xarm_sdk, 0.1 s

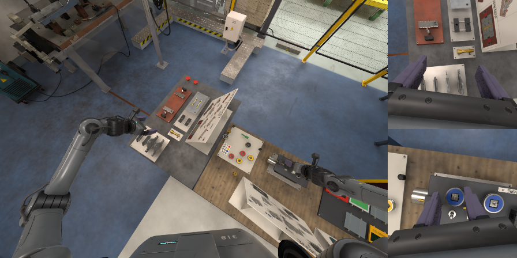R 261 -617 104, 40 -13 -91, -30 -95 0, 45. L 524 229 249, 37 -41 -83, -77 -64 -3, 94. Camera 216 -4 930, 36 -3 -93, -8 -100 0
right.set_servo_cartesian([260.6, -617.3, 104.3, 179.8, -24.5, -17.3])
right.set_gripper_position(405)
left.set_servo_cartesian([523.8, 228.8, 249.3, -177.9, -33.3, -51.6])
left.set_gripper_position(850)

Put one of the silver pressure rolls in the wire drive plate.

right.set_servo_cartesian([280.0, -591.3, 129.0, 180.9, -23.0, -24.7])
right.set_gripper_position(468)
left.set_servo_cartesian([524.2, 229.1, 249.5, -177.9, -33.3, -51.5])
